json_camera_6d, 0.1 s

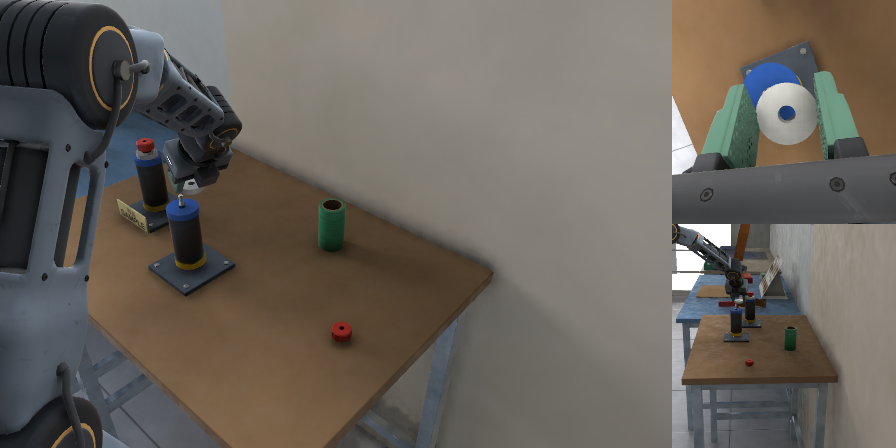R -256 -83 912, -39 37 84, 79 -33 51, 42. Base. Camera 662, 3 -82 -57
{"arm": {"position": [-0.256, -0.083, 0.912], "rotation": [-0.466, -0.870, 0.161, 0.792, -0.330, 0.513], "gripper": 0.042}, "base": [0.000, 0.000, 0.000]}

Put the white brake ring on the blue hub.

{"arm": {"position": [-0.277, -0.079, 0.917], "rotation": [-0.488, -0.861, 0.140, 0.767, -0.347, 0.540], "gripper": 0.032}, "base": [0.000, 0.000, 0.000]}
